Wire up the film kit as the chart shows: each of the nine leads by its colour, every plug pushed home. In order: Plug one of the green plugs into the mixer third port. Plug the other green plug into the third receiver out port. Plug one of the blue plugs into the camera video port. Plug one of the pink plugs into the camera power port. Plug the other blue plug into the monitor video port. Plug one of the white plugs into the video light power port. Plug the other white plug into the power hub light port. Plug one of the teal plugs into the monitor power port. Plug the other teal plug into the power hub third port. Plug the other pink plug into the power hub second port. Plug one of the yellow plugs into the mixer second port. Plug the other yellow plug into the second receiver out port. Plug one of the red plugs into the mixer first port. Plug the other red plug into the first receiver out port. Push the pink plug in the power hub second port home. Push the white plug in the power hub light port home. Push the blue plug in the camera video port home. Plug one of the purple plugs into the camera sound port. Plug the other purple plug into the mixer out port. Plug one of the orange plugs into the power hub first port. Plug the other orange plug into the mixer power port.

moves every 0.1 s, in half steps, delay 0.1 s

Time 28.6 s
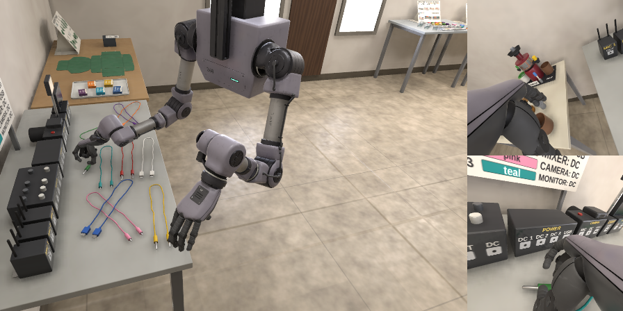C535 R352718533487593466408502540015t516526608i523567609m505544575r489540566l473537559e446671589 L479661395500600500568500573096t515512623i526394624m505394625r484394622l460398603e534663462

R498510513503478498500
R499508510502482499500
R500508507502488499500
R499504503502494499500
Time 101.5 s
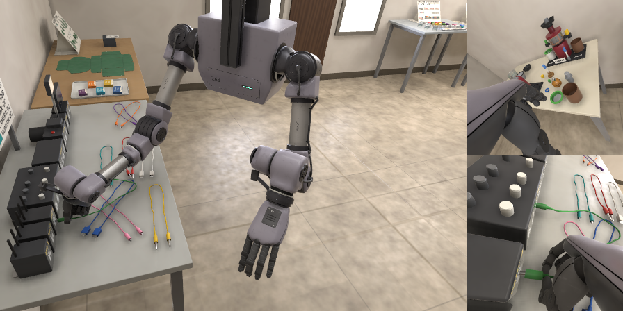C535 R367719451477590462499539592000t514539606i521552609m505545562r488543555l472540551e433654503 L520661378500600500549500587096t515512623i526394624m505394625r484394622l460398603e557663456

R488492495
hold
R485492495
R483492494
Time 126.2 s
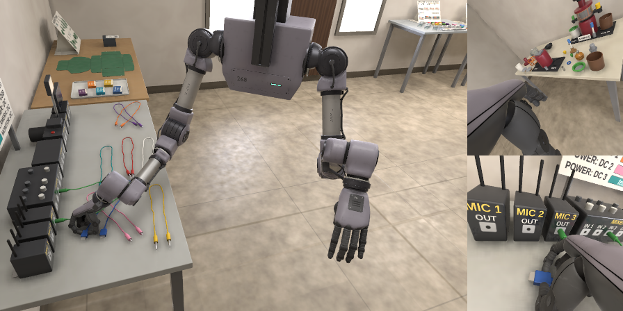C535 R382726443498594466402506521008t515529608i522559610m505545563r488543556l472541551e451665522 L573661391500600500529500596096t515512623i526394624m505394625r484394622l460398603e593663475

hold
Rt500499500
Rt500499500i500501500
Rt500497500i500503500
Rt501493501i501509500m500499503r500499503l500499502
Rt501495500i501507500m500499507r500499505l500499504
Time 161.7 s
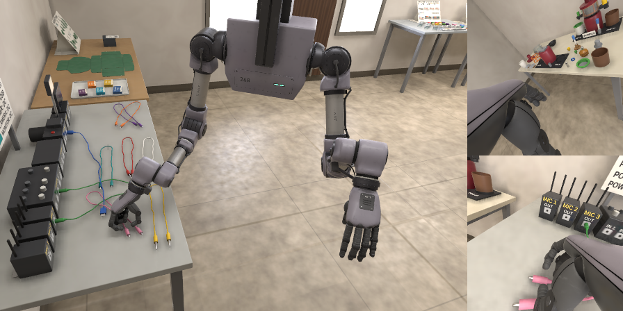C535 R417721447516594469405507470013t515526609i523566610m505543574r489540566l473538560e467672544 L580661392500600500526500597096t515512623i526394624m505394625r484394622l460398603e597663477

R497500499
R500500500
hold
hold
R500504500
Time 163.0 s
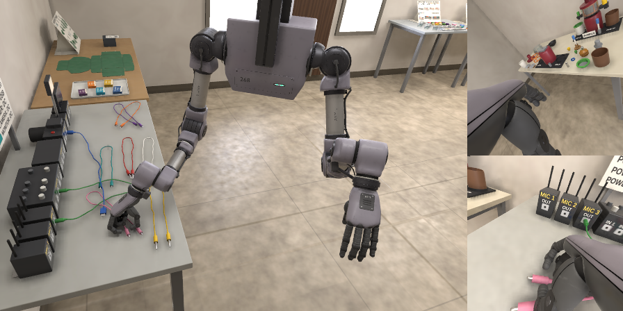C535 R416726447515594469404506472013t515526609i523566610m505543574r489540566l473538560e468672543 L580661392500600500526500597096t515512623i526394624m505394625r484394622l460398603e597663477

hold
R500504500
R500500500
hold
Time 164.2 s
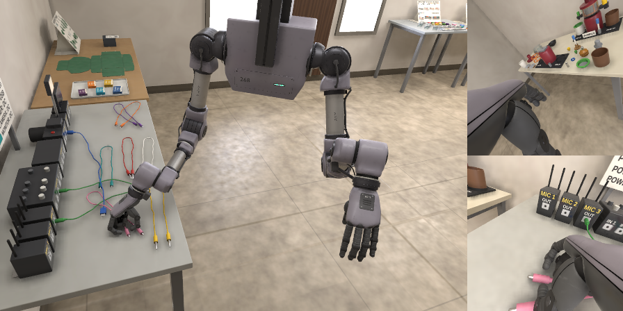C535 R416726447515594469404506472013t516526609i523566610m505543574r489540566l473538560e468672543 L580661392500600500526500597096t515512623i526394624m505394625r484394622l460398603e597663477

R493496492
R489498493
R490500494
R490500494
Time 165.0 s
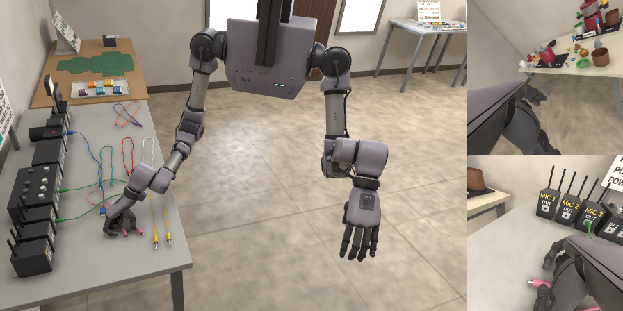C535 R413725444515594469404506472013t516526609i523566610m505543574r489540566l473538560e465672539 L580661392500600500526500597096t515512623i526394624m505394625r484394622l460398603e597663477

R504504500
R505504501
R501504502
R498504501
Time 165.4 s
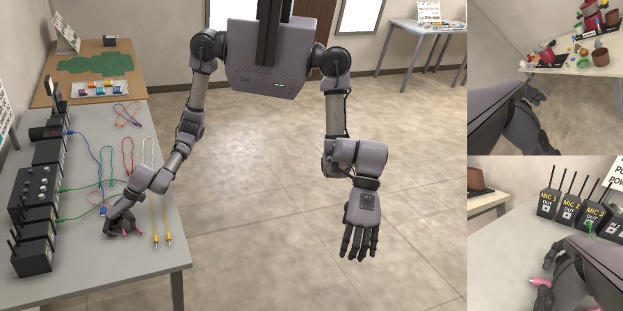C535 R413726444515594469404506472013t516526609i523566610m505543574r489540566l473538560e466672539 L580661392500600500526500597096t515512623i526394624m505394625r484394622l460398603e597663477

hold
R500502500
R501504502
hold
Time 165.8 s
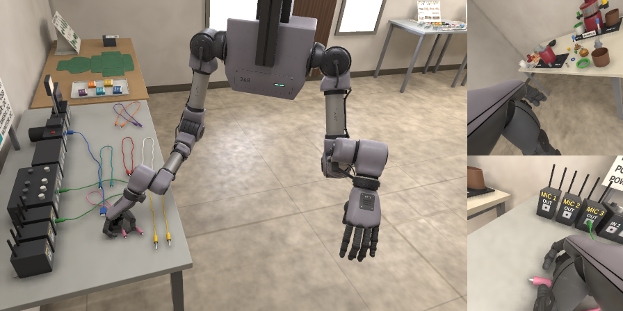C535 R413727444515594469404506472013t516526609i523566610m505543574r489540566l473538560e466672539 L580661392500600500526500597096t515512623i526394624m505394625r484394622l460398603e597663477

R501504502
hold
R500504500
hold
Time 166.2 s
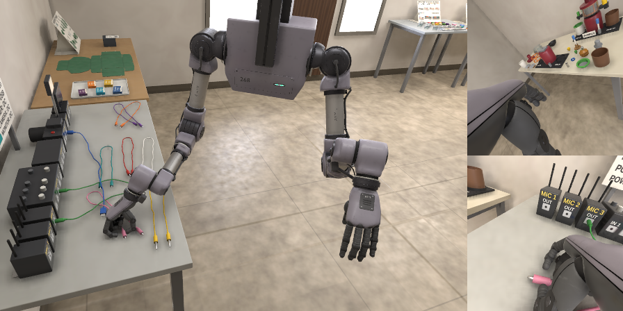C535 R413727444515594469404506472013t516526609i523566610m505543574r489540566l473538560e466672539 L580661392500600500526500597096t515512623i526394624m505394625r484394622l460398603e597663477

R500500500i500501500
hold
hold
hold
hold
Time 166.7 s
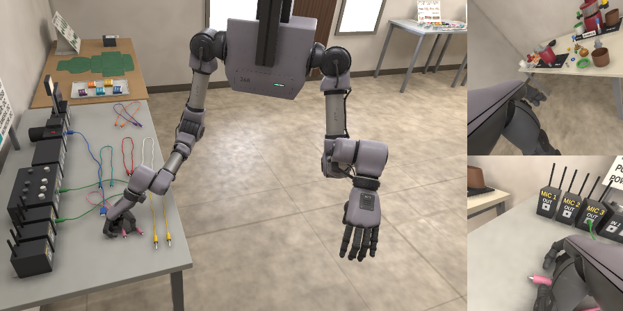C535 R413727444515594469404506472014t516526608i523567609m505543574r489540566l473538560e466672539 L580661392500600500526500597096t515512623i526394624m505394625r484394622l460398603e597663477

hold
Rt500502500i500498500
Rt500505500i500495500
R502502499
Ri500495500
R500502500i500495500
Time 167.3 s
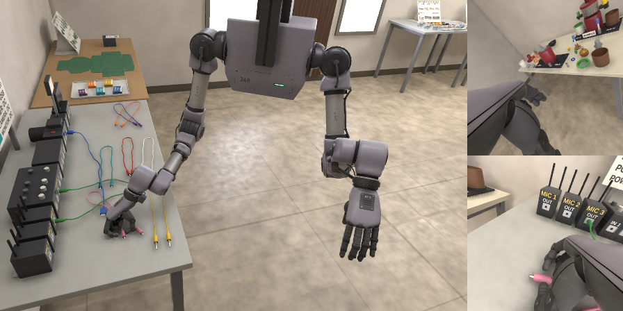C535 R413727444515594469404506472007t516530608i522562609m505543574r489540566l473538560e466672539 L580661392500600500526500597096t515512623i526394624m505394625r484394622l460398603e597663477

Rt500501500i500495500
Rt500502500i500495500
Rt500503500i500495500
Rt500504500i500495500
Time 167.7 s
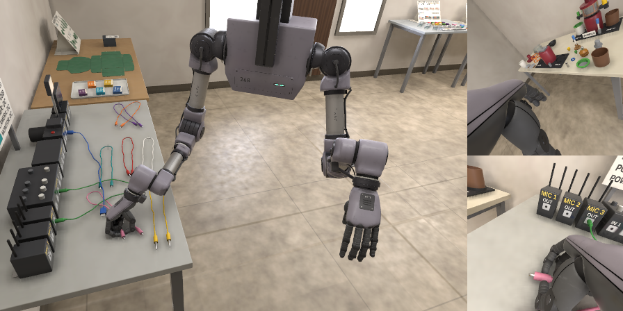C535 R413727444515594469404506472003t516532608i522556610m505543574r489540566l473538560e466672539 L580661392500600500526500597096t515512623i526394624m505394625r484394622l460398603e597663477

Rt500501500i500499499l500500499
Rt500503498i500497497m500500497r500500497l500500498
Rl500500497
Rt500505499i500495498m500500497r500500497
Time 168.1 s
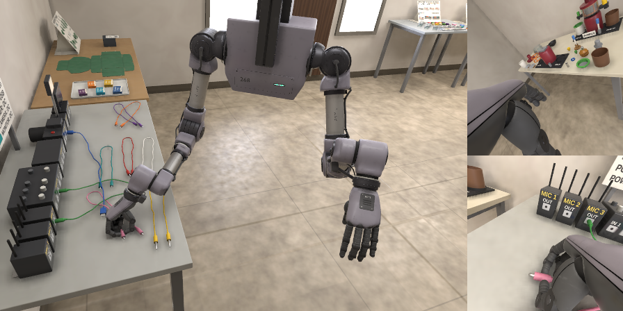C535 R413727444515594469404506472001t516533607i522555609m505544572r489540564l473538558e466672539 L580661392500600500526500597096t515512623i526394624m505394625r484394622l460398603e597664477

R500502500i500496499m500500497r500500497l500500498
Rt500503500i500497499m500500497r500500497l500500498
Rm500500497r500500497l500500498
Rm500500497r500501498l500501498
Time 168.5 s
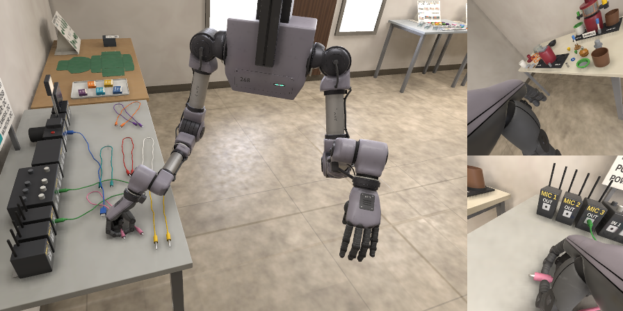C535 R413727444515594469404506472001t516533608i522555609m505544568r489540560l473538555e466672539 L580661392500600500526500597096t515512623i526394624m505394625r484394622l460398603e597663477

Rt501504499i500496498m500500497r500501498l500501498
Rm500501498
R500500500t501506498i500495497r500501499l500501499
R500494500t501512495i499489493
R499488498t502516493i499486491m500500499r500501499l500501499
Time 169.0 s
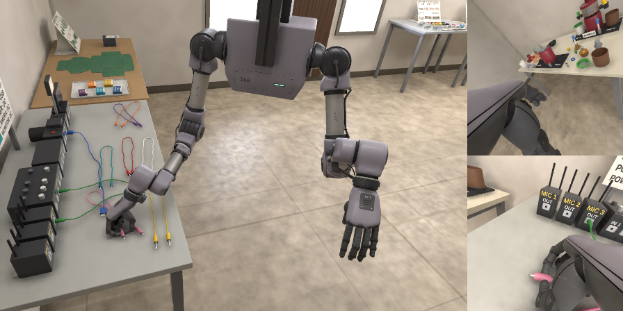C535 R413727444515594469404506472001t516533608i522555609m505544565r488541558l473539553e466672539 L580661392500600500526500597096t515512623i526394624m505394625r484394622l460398603e597664477

R499484498t502511495i499490494m500500498r500501498l500501498
R500482500t503508497i500493496
R500482500m500501498
R500484500
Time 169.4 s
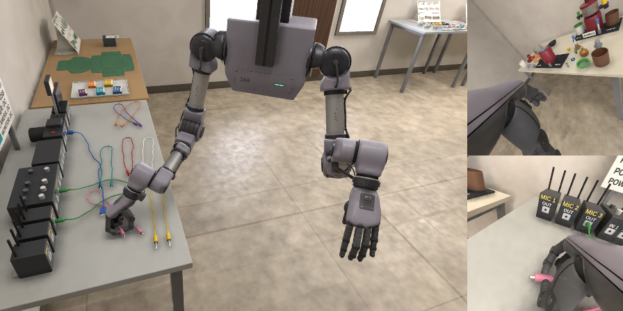C535 R413724444515594469404506472000t514534608i522554609m505544564r488543556l472540551e465672540 L580661392500600500526500597096t515512623i526394624m505394625r484394622l460398603e597663477

R500488500
hold
hold
hold
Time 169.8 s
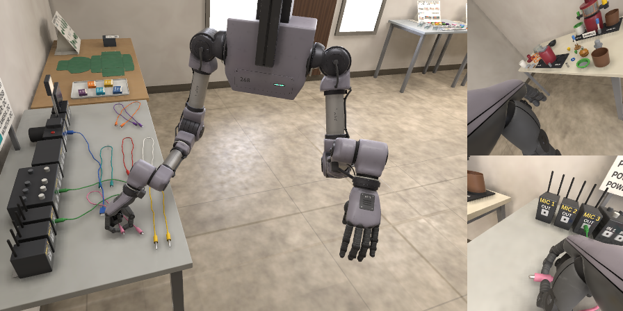C535 R413722444515594469404506472001t515534608i522554609m505545563r488543556l472540551e465672540 L580661392500600500526500597096t515512623i526394624m505394625r484394622l460398603e597663477

R499490498497502499500
R497480499496504498500
R493470500494508497500
R490458499492510495500
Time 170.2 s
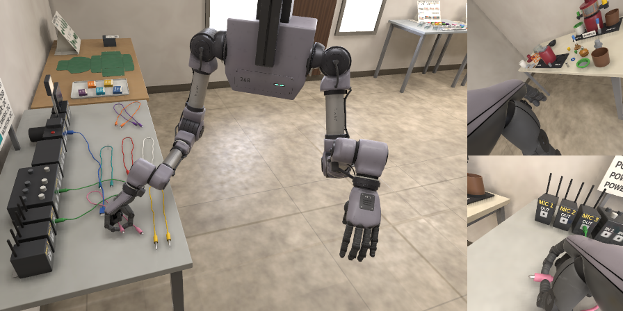C535 R413719444515593467404507474001t515534608i522554609m505545563r488543556l472540551e464672541 L580661392500600500526500597096t515512623i526394624m505394625r484394622l460398603e597663477

R486450499492514495500
R481446499491516496500
R482446501494518497500
R481446504495520496500
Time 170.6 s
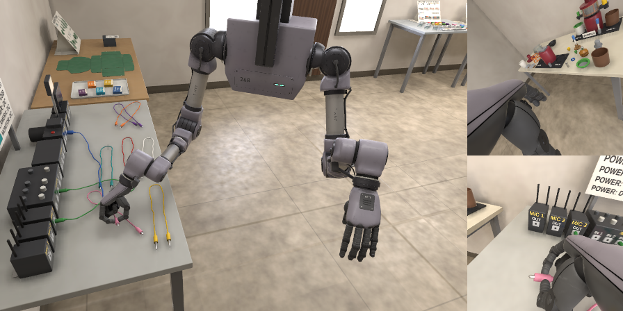C535 R409708444514590459402508485001t515534608i522554609m505545563r488543556l472540551e461671542 L580661392500600500526500597096t515512623i526394624m505394625r484394622l460398603e597663477

R476446507495522496500t503509496i499492495
R473446509494524497500t503508496i500493496
R471450510494526497500
R471452510494526497500
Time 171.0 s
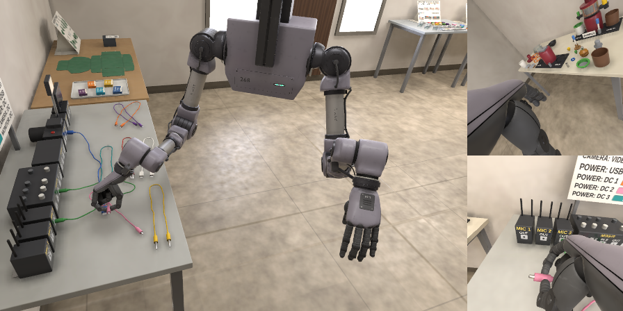C535 R404696445509588453401511502001t515534608i522554609m505545563r488543556l472540551e456670541 L580661392500600500526500597096t515512623i526394624m505394625r484394622l460398603e597663477

R470454513493526500500t503509496i500492495
R471456517493528500500t502508497i499493496
R472464519493528500500
R472464519491528501500
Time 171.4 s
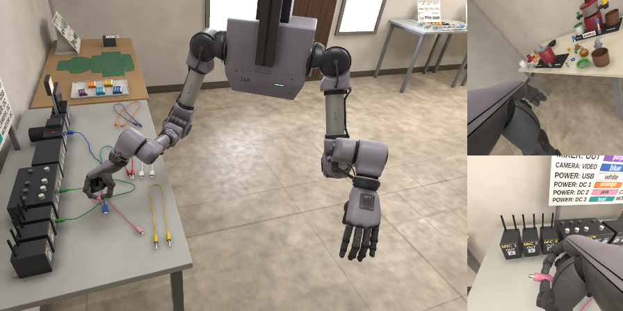C535 R397686448500585447403513521001t515534608i522554609m505545563r488543556l472540551e450668541 L580661392500600500526500597096t515512623i526394624m505394625r484394622l460398603e597663477

R474470520491526501500t503508496
R474472520492526502500
R474474520490528503500
R474476520490526503500
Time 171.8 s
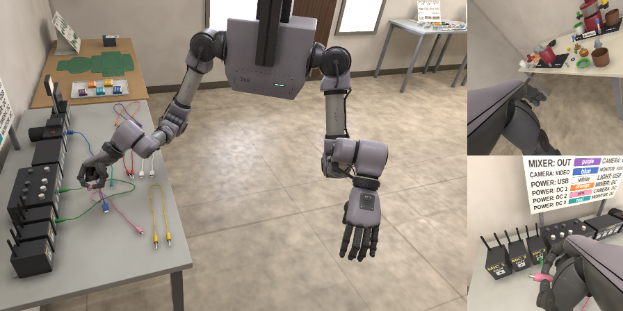C535 R391679452488581443409514539001t515534608i522554609m505545563r488543556l472540551e447667542 L580661392500600500526500597096t515512623i526394624m505394625r484394622l460398603e597663477

R478482518492524502500
R480486514493520504500
R485488511495516503500
R491492508497510502500
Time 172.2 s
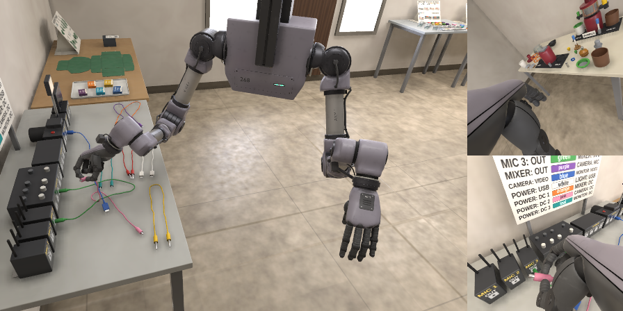C535 R386676455477577441416515552001t515534608i522554609m505545563r488543556l472540551e445666542 L580661392500600500526500597096t515512623i526394624m505394625r484394622l460398603e597663477

R496496505498506501500
hold
R500500500
hold
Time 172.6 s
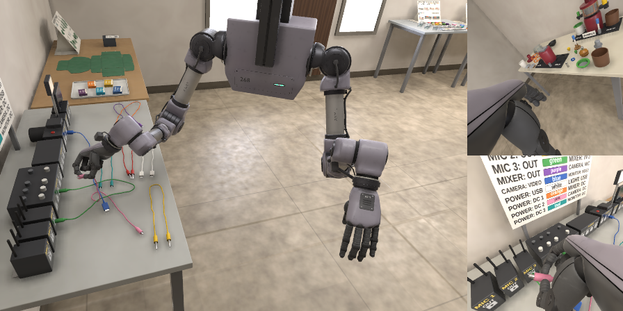C535 R385675457473576441419515556001t515534608i522554609m505545563r488543556l472540551e445666542 L580661392500600500526500597096t515512623i526394624m505394625r484394622l460398603e597663477

hold
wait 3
B500500499
B501497492
B504493479
